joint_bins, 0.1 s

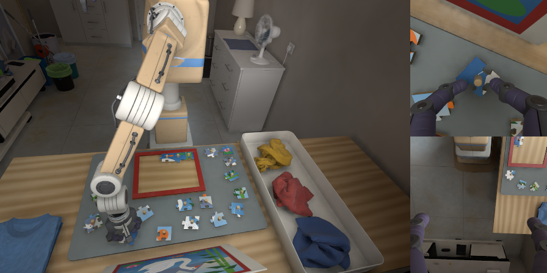R joints 164 -19 -132 72 7 83 147, 279 54 616, 0 0 -100, 0 100 0, 126, tips 0 -74 146, 0 74 147. L joints 49 72 -113 60 -28 15 -64, 193 641 49, 0 -1 -100, 90 43 -1, 28, tips 0 23 146, 0 -22 147. Torso joints 668. Base. Camera 59 970 805, -21 -71 -68, -98 19 10

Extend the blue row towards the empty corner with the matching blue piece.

128 128 128 128 128 128 128 255 128 128 128 128 128 128 126 126 128 125 129 129 129 57 128 128 128 128 128 128 128 128 128 128
